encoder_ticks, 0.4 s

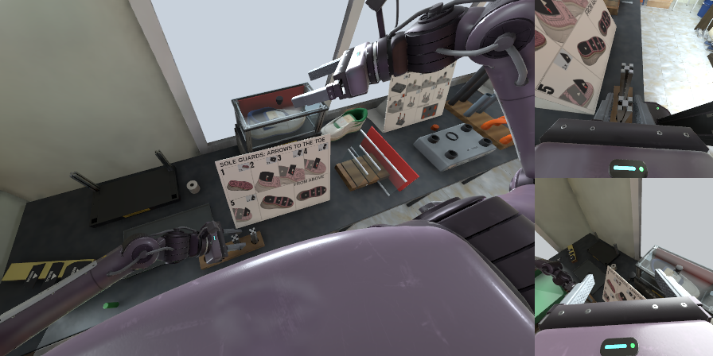R joints -5 73 41 130 -70 20 -89, 449 -243 1378, 56 63 -54, 72 -69 -7, 110. L joints 33 54 -79 114 -31 -5 -148, 301 5 977, 0 -75 -67, -100 0 0, 36. Torso joints 928. Base. Camera 118 -26 1624, 49 -19 -85, -35 -94 0
1989,2883,2513,3523,1254,2271,1037,110,2418,2659,1144,3343,1693,1994,361,36,928,0,0,2048

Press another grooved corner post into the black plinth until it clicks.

1989,2883,2513,3523,1254,2271,1038,110,2418,2659,1144,3343,1693,1994,362,0,928,0,0,2048
